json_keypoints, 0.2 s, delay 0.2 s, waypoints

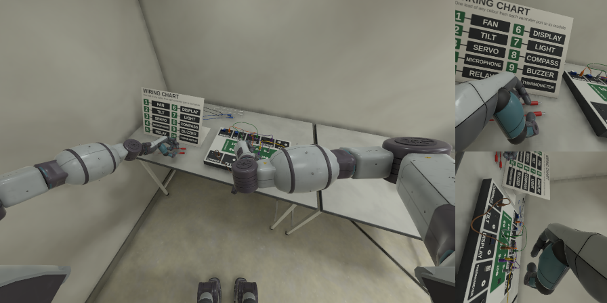R 574 -125 196, 49 -64 -58, 84 53 13, 6, tips 24 39 133, 26 77 135, 9 54 93. L 717 304 28, 1 -67 -74, -100 -1 0, 9, tips 24 -37 133, 26 -79 135, 9 -55 92. Base. Head 0 51. Camera 133 1 740, 63 0 -78, 0 -100 0
{"right": {"points": [514.7, -47.5, 266.2, 562.9, -131.9, 194.6, 584.9, -118.0, 197.8], "thumb": [24.2, 39.1, 133.2], "index": [26.3, 77.2, 135.4], "middle": [8.8, 54.1, 92.6]}, "left": {"points": [715.6, 384.0, 117.7, 701.8, 303.6, 28.4, 731.3, 303.8, 28.5], "thumb": [23.9, -36.9, 133.4], "index": [26.3, -79.0, 135.2], "middle": [8.6, -54.5, 92.5]}, "base": [0.0, 0.0, 0.000], "head": [0.000, 0.888]}

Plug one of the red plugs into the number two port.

{"right": {"points": [515.7, -48.2, 266.1, 562.8, -132.9, 194.1, 585.7, -118.6, 197.3], "thumb": [25.1, 38.8, 133.3], "index": [26.3, 77.0, 135.5], "middle": [8.8, 54.0, 92.5]}, "left": {"points": [714.7, 363.6, 96.7, 703.5, 283.0, 7.3, 732.8, 283.9, 7.6], "thumb": [23.9, -36.8, 133.4], "index": [26.3, -78.6, 135.2], "middle": [8.6, -54.5, 92.6]}, "base": [0.5, 0.2, 0.000], "head": [-0.001, 0.885]}
